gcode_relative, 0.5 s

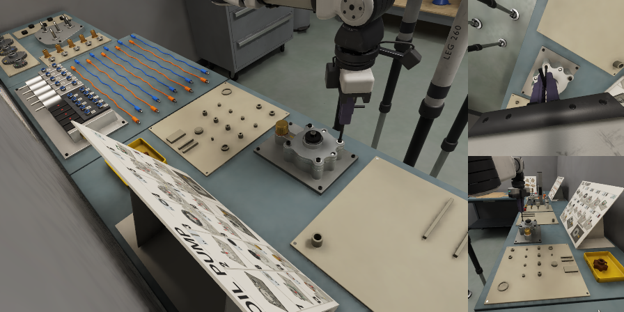R 526 194 124, -1 -1 -100, 61 79 -2, 4. Base. Camera 923 521 527, -28 -65 -71, -85 51 -13

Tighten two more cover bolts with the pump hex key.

G91 G1 X-0.5 Y-0.5 Z0.0 A0.3 B0.1 C-2.4 S0.0
